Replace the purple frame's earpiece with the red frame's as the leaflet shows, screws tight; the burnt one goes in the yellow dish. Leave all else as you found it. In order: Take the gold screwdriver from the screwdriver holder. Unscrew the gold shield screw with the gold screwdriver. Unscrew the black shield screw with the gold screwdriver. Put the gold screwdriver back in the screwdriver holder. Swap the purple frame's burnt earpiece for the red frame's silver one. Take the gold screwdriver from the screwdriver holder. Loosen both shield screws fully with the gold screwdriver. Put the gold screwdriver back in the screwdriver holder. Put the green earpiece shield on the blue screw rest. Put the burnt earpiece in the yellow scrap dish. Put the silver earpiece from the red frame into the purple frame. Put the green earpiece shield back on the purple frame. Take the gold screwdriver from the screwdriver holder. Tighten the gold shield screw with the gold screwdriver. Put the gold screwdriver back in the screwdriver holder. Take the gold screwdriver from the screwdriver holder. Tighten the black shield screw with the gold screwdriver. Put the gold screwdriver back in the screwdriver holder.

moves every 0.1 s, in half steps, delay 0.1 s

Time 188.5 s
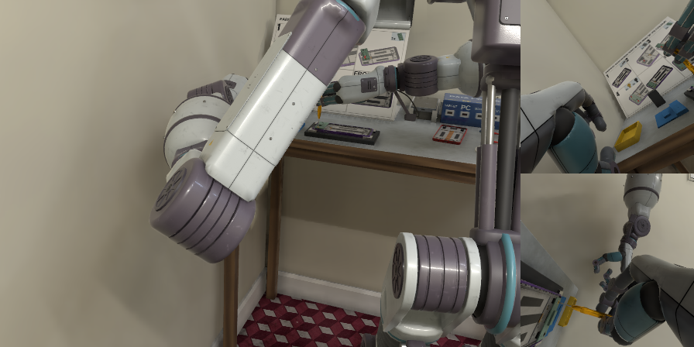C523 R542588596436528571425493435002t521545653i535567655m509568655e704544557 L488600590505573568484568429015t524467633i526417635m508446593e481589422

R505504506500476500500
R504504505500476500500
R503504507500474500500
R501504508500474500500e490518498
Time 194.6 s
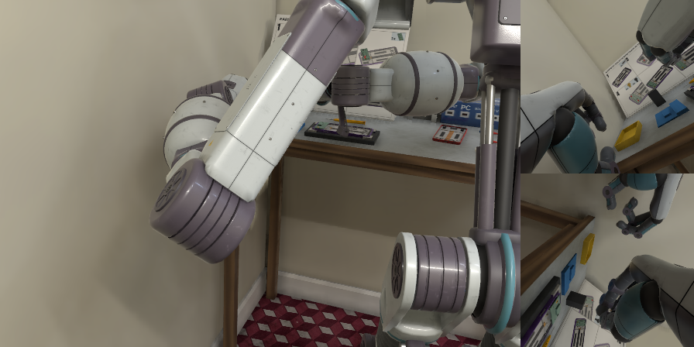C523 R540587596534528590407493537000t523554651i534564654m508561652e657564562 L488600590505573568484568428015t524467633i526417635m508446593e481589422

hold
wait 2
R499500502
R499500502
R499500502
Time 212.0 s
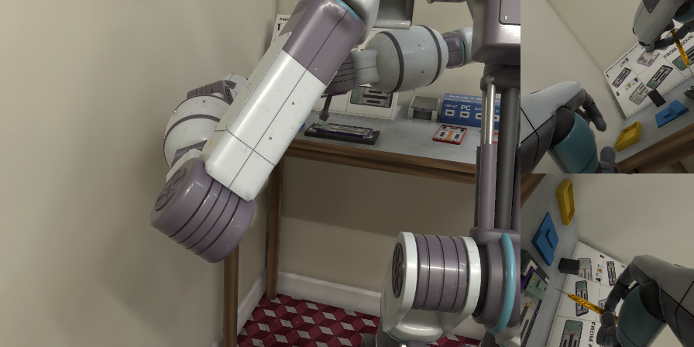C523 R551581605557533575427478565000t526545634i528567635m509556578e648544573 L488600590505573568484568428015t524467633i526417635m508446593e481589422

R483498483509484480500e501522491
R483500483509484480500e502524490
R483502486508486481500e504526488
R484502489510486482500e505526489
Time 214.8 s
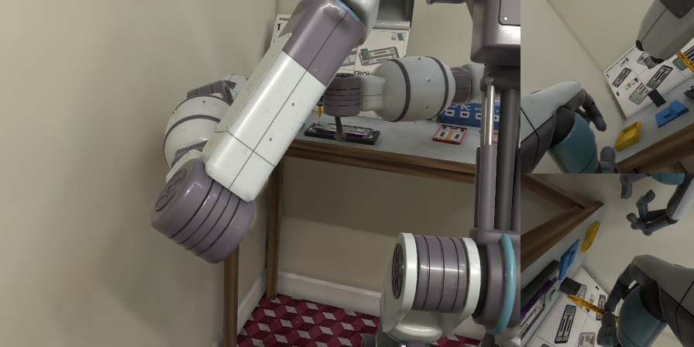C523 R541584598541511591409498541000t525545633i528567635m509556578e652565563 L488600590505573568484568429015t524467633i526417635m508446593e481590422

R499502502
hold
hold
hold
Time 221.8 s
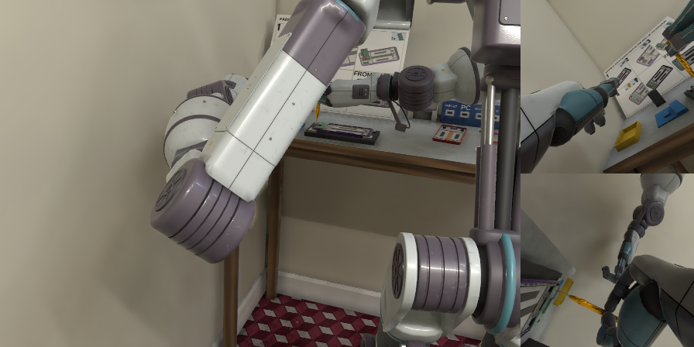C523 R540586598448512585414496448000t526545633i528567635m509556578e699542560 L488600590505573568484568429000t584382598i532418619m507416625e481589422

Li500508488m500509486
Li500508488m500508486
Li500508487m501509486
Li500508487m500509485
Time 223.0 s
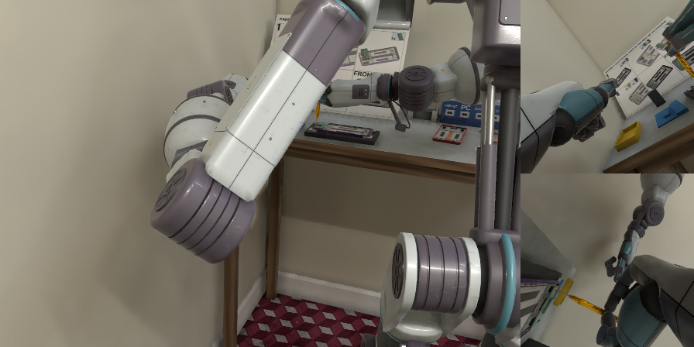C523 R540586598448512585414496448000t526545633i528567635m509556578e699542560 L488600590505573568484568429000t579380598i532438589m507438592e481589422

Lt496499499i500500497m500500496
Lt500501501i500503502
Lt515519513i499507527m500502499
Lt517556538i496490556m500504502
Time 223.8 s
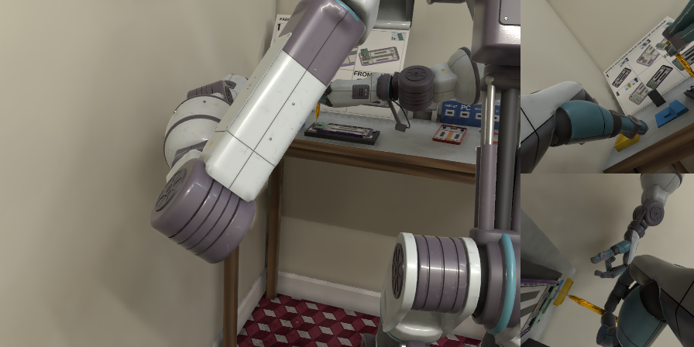C523 R540586598448512585414496448000t526545633i528567635m509556578e699542560 L488600590504573568484568429030t569469652i525397656m508442589e481589422

Lt487515496i499491498m500502503
Lt495506498
Lt497497501i499500500
L503494502502502497500t498492501i499504501
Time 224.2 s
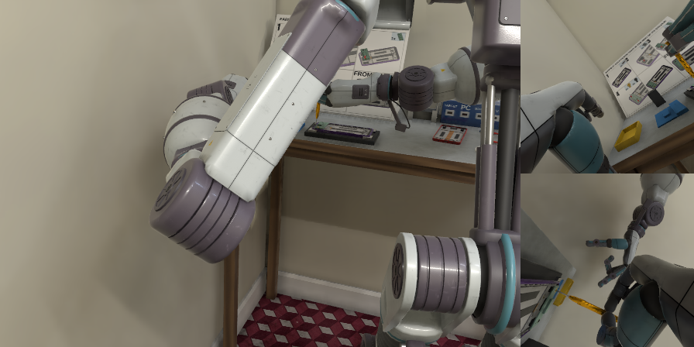C523 R540586598448512585414496448000t526545633i528567635m509556578e699542560 L488600590505573568484568429084t523513652i522372653m508445593e481589422

L505484506505504493500t500489501i500507501
L507480507506504492500t500489500i500510501
L509478509507504493500t500490500i500510500
L512476511509506491500t500489500i500510500
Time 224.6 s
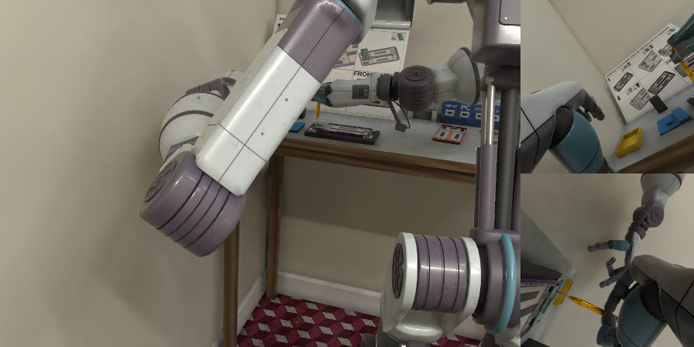C523 R540586598448512585414496448000t526545633i528567635m509556578e699542560 L489597591509571570486571431068t522502653i522381655m508446593e477587423

L515476510509506491500t500490500i500510500
L515476513510506490500t500490495i500510497
L515478513510506490500t501489488i500510491
L516482516510506490500t502490485i502510486
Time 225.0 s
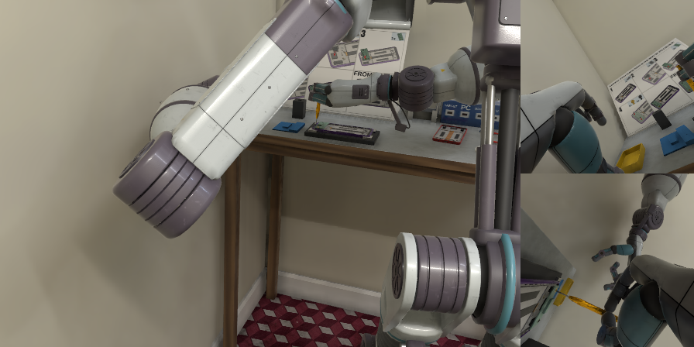C523 R540586598448512585414496448000t526545633i528567635m509556578e699542560 L492592594516565574488576436048t522488652i522395654m508446593e467579425

L517486517508506489500t502494488i503509484
L521492519508506489500t501494490i502509489e422424553
L522498520509506491500t500492495i501509495
R500500500 L517500514506504495500t500490497i501509499
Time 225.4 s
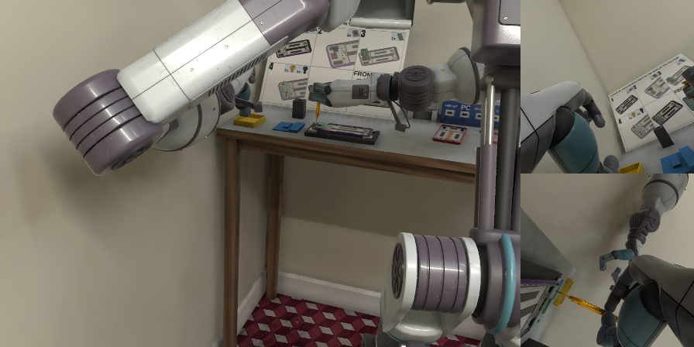C523 R540586598448512585414496448000t526545633i528567635m509556578e699542560 L496588597525559577492580441030t524477636i524408636m508446593e447561434

L509500504t500491499i501510500
L503500500501500498500i501511500
Lt500496500i500505500
Lt500494500i500504500
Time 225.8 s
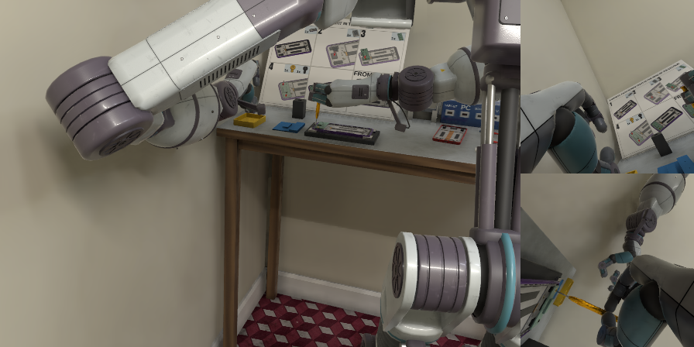C523 R540586598448512585414496448000t525545633i528567635m509556578e699542560 L499588599528556578493582444013t524466633i526421635m508446593e444558438

Li500501500
Lt500503499i500504499m500500499
Lt500502500i500501500m500500499
Lt500499500i500501500m501500500
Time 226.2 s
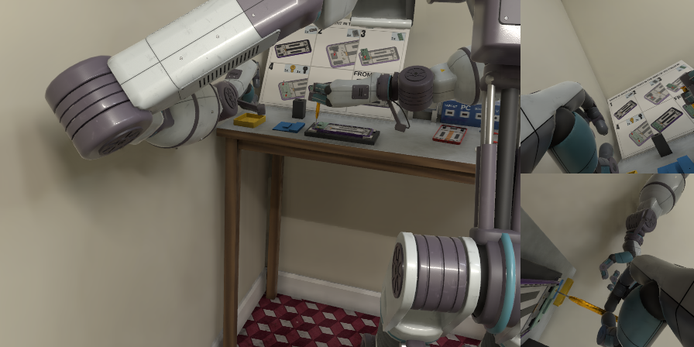C523 R540586598448512585414496448000t525545633i528567635m509556578e699542560 L499588599528556578493582444007t524462633i526424635m508446593e444558438

Lm500500501
Lt500495500
Lt500499499i500502499m500500499
Lt500499500i500499500m500500499e520524489
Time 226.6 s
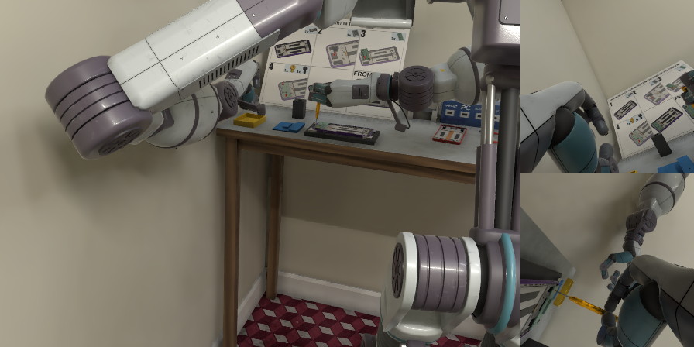C523 R540586598448512585414496448000t525545633i528567635m509556578e699542560 L499588599528556578493582444005t524461633i527425635m509446593e444558438

Li500501500e535544481
Lt500497499i500502499m500500498e536546484
Lt500499500i500499500m500500499e528534488
L499498502t500499500i500499500m500500501e523526492
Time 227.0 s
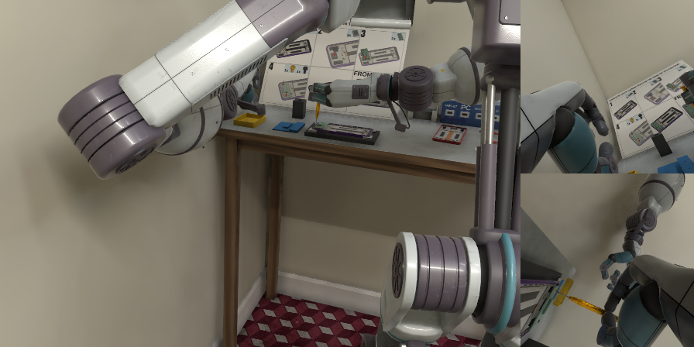C523 R540586598448512585414496448000t525545633i528567635m509556578e699542560 L499588599528556578493582444003t524459633i527426635m509446592e449565435

Le519520494
Le516516494
Le512514496
hold
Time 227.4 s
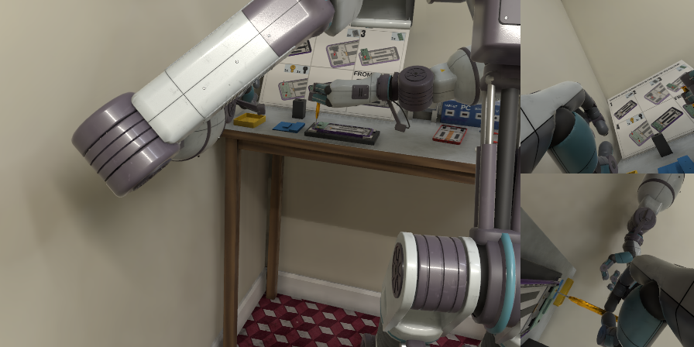C523 R540586598448512585414496448000t525545633i528567635m509556578e699542560 L499588599528556578493583444003t524459633i527425635m509446593e454571433

Le511512495
hold
Le511510498
hold
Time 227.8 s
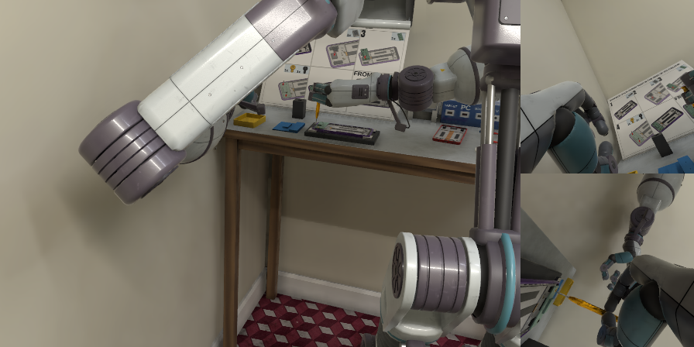C523 R540586598448512585414496448000t525545633i528567635m509556578e699542560 L499588599528556578493583444003t524459633i527425635m509446593e456572433

Le509510497
hold
Le508510499
hold
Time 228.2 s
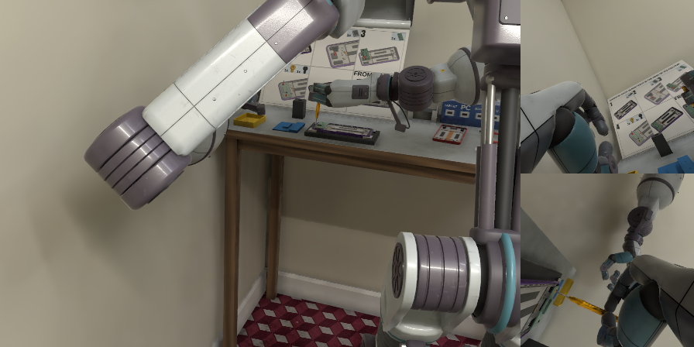C523 R540586598448512585414496448000t525545633i528567635m509556578e699542560 L499588599528556578493582444003t524459633i527425635m509446593e458574432

Le508508499
hold
hold
hold
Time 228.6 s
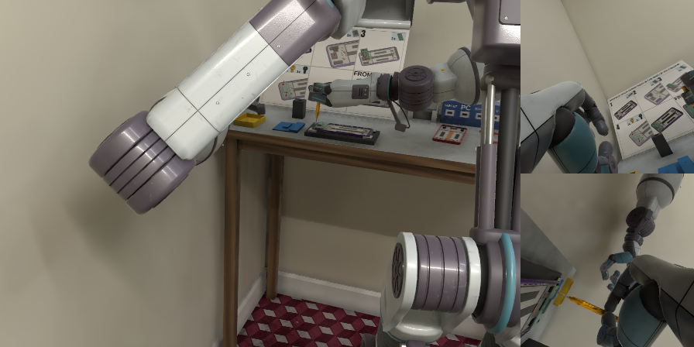C523 R540586598448512585414496448000t525545633i528567635m509556578e699542560 L499588599528556578493583444003t524459633i527425635m509446593e459576432

L512502511503502495500
L524502522509504491500
L529504528510506490500
L532502527509506491500
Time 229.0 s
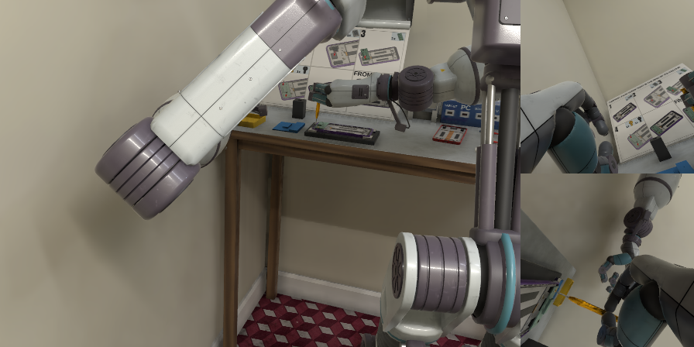C523 R540586598448512585414496448000t525545633i528567635m509556578e699542560 L501588602531552579495584446003t524459633i527425635m509446593e462580434

L532504527509506491500e527542531
Rt500505498 L531506529507506490500
L531506529507506490500
L531506529507504493500
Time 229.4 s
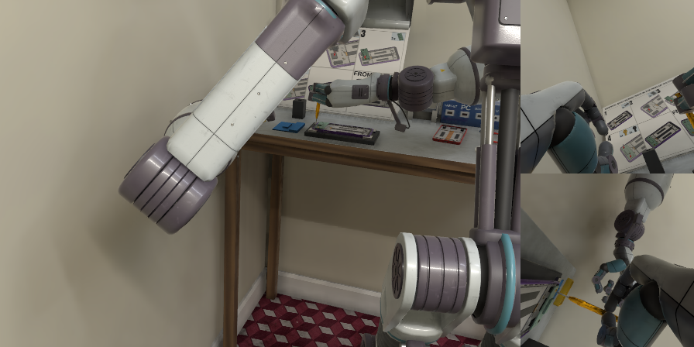C523 R540586598448512585414496448000t525545633i528567635m509556578e699542561 L509589608538545581499588452003t524459633i527425635m509446593e467589441

L529508528506504495500
L527508528505504493500
L523508526503504495500
L520508524502502497500
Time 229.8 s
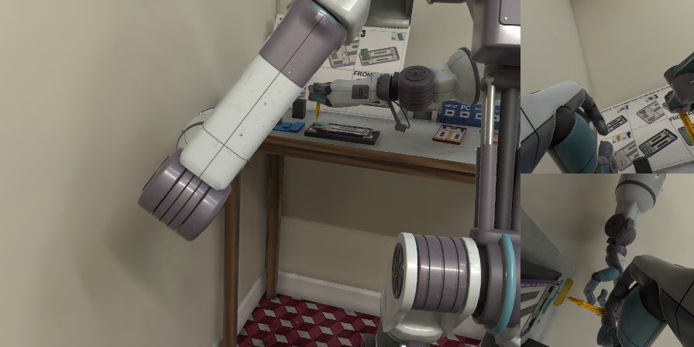C523 R540586598448512585414496448000t525545633i528567635m509556578e699542561 L515590614542539582502590456003t524459633i527425635m509446593e472595448

L517510521502502497500
L515512520
L513512519501500498500
L512512518501500498500
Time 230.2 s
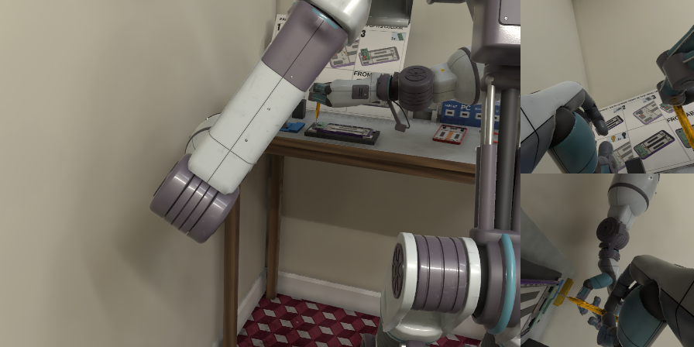C523 R540586598448512585414496448000t525545633i528567635m509556578e699542561 L519592619544537582503591458003t524459633i527425635m509446593e475599454

L506510509
hold
hold
hold
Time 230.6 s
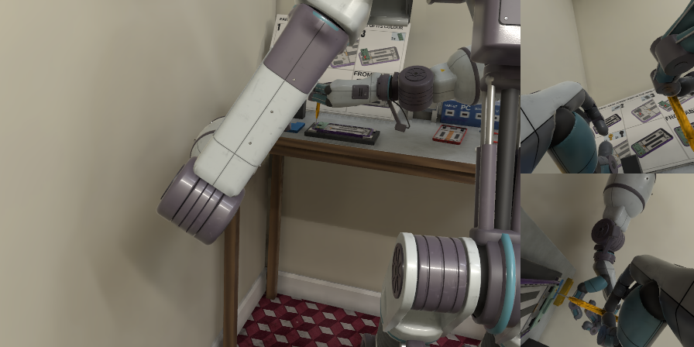C523 R540586598448512585414496448000t525545633i528567635m509556578e699542561 L521594621545536582504591458003t524459633i527425635m509446593e477601456

R495482507495502494500 L491494491499500502500
R492466511491504489500 L484488484498498503500
R491460509e478410536 L477484477497498505500
R497468505 L473486472494498505500
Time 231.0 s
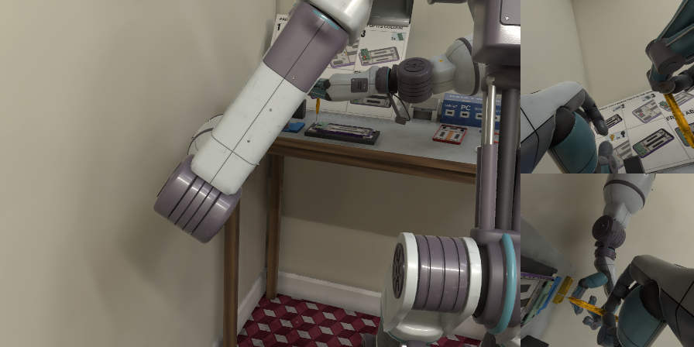C523 R539582599450516585414498450000t525545633i528567635m509556578e696533565 L519593620544537582503590458003t524459633i527425635m509446593e475599454

R502470511498502499500 L472484471494496505500
R503474519498506499500 L470488469494496508500
R502476533500510500500 L469492468493496510500
R496480544500512500500 L465498466491494509500
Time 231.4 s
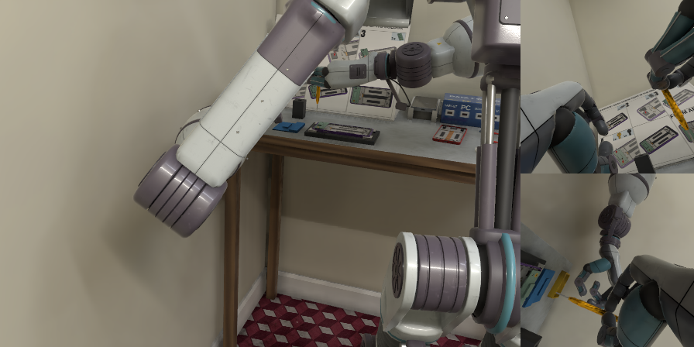C523 R539576602452519586413499452000t525545633i528567635m509556578e695523568 L513590613540543581500589454003t524459633i527425635m509446593e469592447

R494482550500514500500e478474514 L464500465491494509500
R496486551500516500500 L466498464493496510500
R496492548500516500500 L465496466493494510500
R495498545500514500500 L467498467491494509500
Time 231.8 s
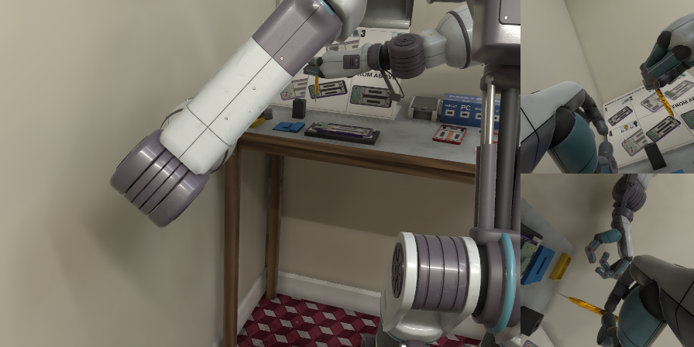C523 R539572612461518590408498461000t525545633i528567635m509556578e691518570 L505590606534550580495585448003t524459633i527425635m509446593e463584439

R494500544500514500500e472492512 L471500468491494509500
R492502543500514500500 L472502471493496510500
R487504540500514500500 L472502473493496510500
R486504541500514500500 L477502477493496507500
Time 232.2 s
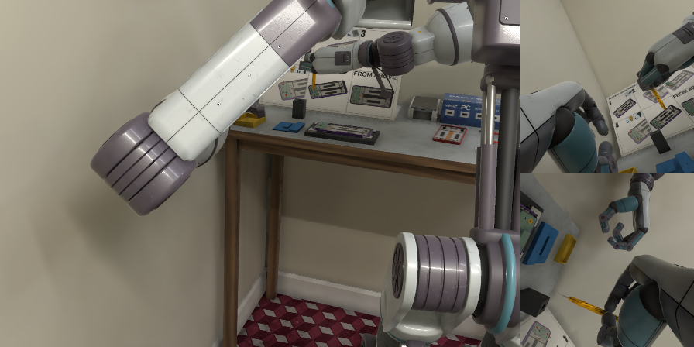C523 R538572622470519594405498470000t525545633i528567635m509556578e685517573 L498590599527557578492582443003t524459633i527425635m509446593e459575431

R484504540500512500500e463496511 L488500486
R485506539500512500500 L498500496499498502500
R486508537500512500500
R486512534500512500500
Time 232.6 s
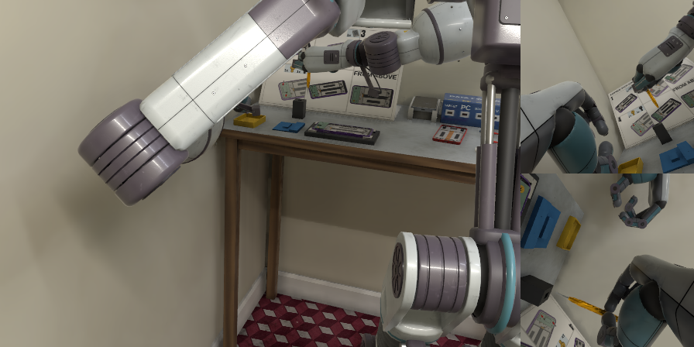C523 R535573631479518596402498479000t525545633i528567635m509556578e677518575 L495590595523560576490580440003t524459633i527425635m509446593e457571428

R484510533500510500500
R485510529500508500500e468504507
R490506518
R498502506501502498500
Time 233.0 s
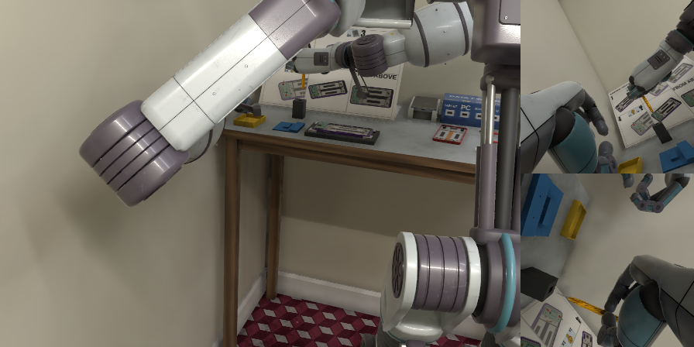C523 R532576639487518597401498487000t525545633i528567635m509556578e670520577 L495590595523560576490580440003t524459633i527425635m509446593e457571428

hold
hold
R497504500497500500500
R496510502496498502500
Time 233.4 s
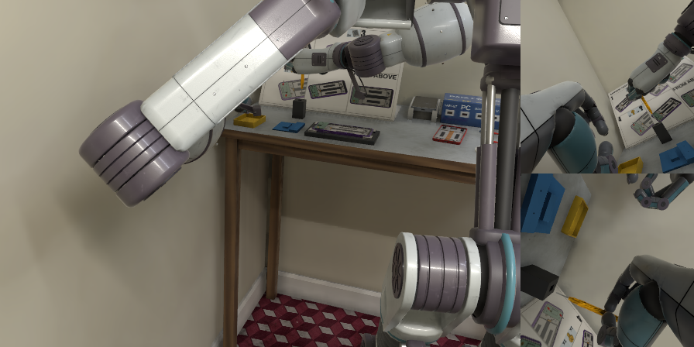C523 R532576639488518598401499488000t525545633i528567635m509556578e669520577 L495590595523560576490580440003t524459633i527425635m509446593e457571428

R496514502
R498516499
R498516499
R500520500
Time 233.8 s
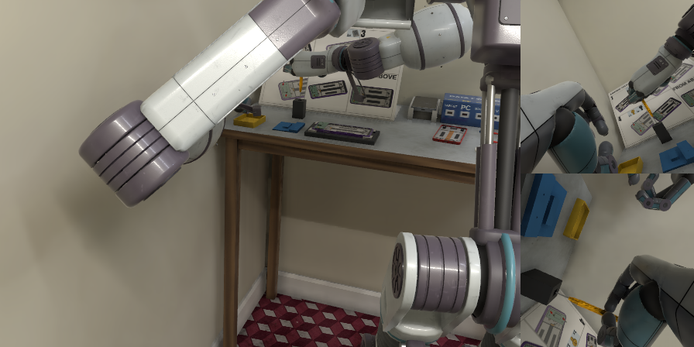C523 R531579639487520597401498487000t525545633i528567635m509556578e669522576 L495590595523560576490580440003t524459633i527425635m509446593e457571428

R500520500
R500516500
R499514502
R500514500e496504499
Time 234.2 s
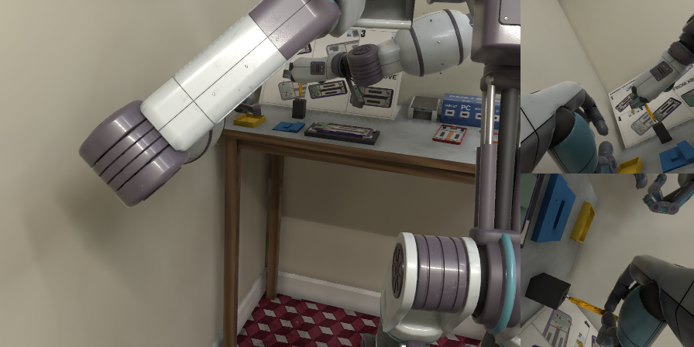C523 R531582640487520597401498487000t525545633i528567635m509556578e669526576 L495590595523560576490580440003t524459633i527425635m509446593e457571428

R500510500
hold
hold
hold
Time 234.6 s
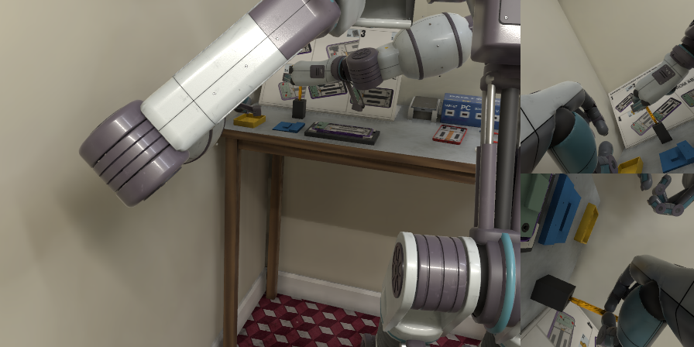C523 R531585640487520597401498487000t525545633i528567635m509556578e668526576 L495590595523560576490580440003t524459633i527425635m509446593e457571428

R502502501
R503504500
R501506498
R498506499
R498506499
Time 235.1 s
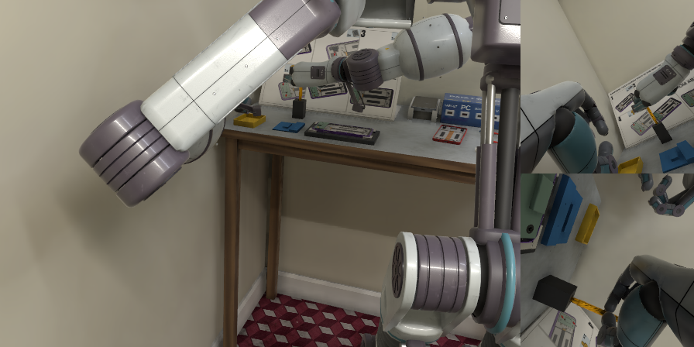C523 R532585640487520597401498487000t525545633i528567635m509556578e669527575 L495590595523560576490580440003t524459633i527425635m509446593e457571428

hold
R501506498t499505497i501495497
R500508500
hold
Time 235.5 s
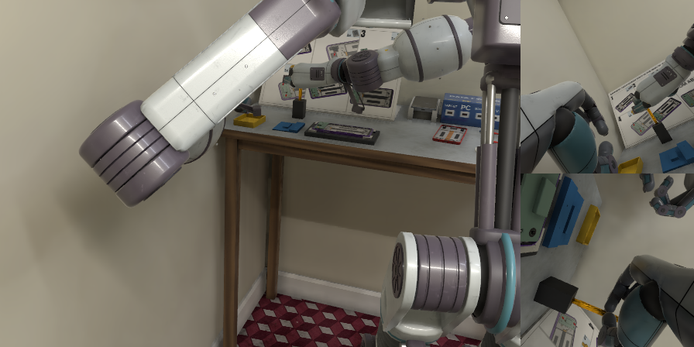C523 R531586639487520597401498487000t524545633i528567635m509556578e668528575 L495590595523560576490580440003t524459633i527425635m509446593e457571428

hold
hold
R500500500t503506498
R500496500
R500494500
